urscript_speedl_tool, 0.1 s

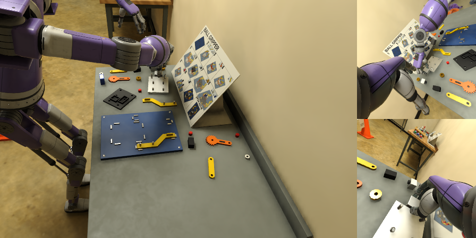R -33 698 1036, 0 100 0, -5 0 100, 24, tips 15 28 124, 24 67 126, 6 67 125, -10 42 56. L -183 516 1120, 0 100 0, -92 0 39, 96, tips 15 12 123, 21 -106 124, 4 -106 125, -13 -107 122. Base. Camera 1575, 7 70 71, 100 -10 0

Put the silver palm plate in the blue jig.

speedl(in_tool([0.001, 0.001, -0.023, 0.02, -0.02, 0.00]), a=5) # right
rq_move(230) # right
set_thumb([0.000, 0.000, 0.000]) # right
set_index([0.000, 0.000, 0.000]) # right
set_middle([0.000, 0.000, 0.000]) # right
set_ring([0.000, 0.000, 0.000]) # right
speedl(in_tool([0.000, 0.000, 0.000, 0.00, 0.00, 0.00]), a=5) # left
rq_move(0) # left
set_thumb([0.000, 0.000, 0.000]) # left
set_index([0.000, 0.000, 0.000]) # left
set_middle([0.000, 0.000, 0.000]) # left
set_ring([0.000, 0.000, 0.000]) # left
set_base([0.000, 0.000, 0.00])
